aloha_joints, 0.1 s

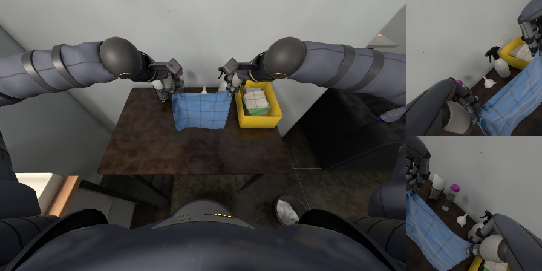R joints 99 48 -90 124 59 -68 70, 515 -96 977, 11 12 -99, 96 25 14, 0, tips 15 42 126, 22 51 126, 4 49 127, -13 47 121, -27 49 109. L joints 98 49 -89 124 59 -69 69, 515 100 978, 11 -12 -99, -96 25 -14, 0, tips 16 -43 122, 20 -57 125, 4 -55 124, -13 -52 121, -27 -54 109. Torso joints 604. Base. Head 0 57. Camera 120 0 1301, 54 0 -84, 0 -100 0
[1.704, 0.847, -1.549, 2.166, 1.031, -1.198, 1.210, 0.00, 0.016, -0.043, 0.122, 0.020, -0.057, 0.125, 0.004, -0.055, 0.124, -0.013, -0.052, 0.121, -0.027, -0.054, 0.109, 1.720, 0.836, -1.568, 2.161, 1.036, -1.189, 1.226, 0.00, 0.015, 0.042, 0.126, 0.022, 0.051, 0.126, 0.004, 0.049, 0.127, -0.013, 0.047, 0.121, -0.027, 0.049, 0.109, 0.604, 0.000, 0.000, 0.000, 0.002, 1.001]

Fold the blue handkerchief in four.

[1.704, 0.848, -1.549, 2.166, 1.030, -1.198, 1.210, 0.00, 0.017, -0.050, 0.119, 0.020, -0.049, 0.123, 0.004, -0.054, 0.123, -0.013, -0.053, 0.121, -0.027, -0.055, 0.109, 1.720, 0.836, -1.568, 2.161, 1.036, -1.190, 1.226, 0.00, 0.017, 0.060, 0.120, 0.020, 0.040, 0.122, 0.005, 0.044, 0.124, -0.013, 0.047, 0.121, -0.027, 0.049, 0.109, 0.604, 0.000, 0.000, 0.000, 0.001, 1.001]
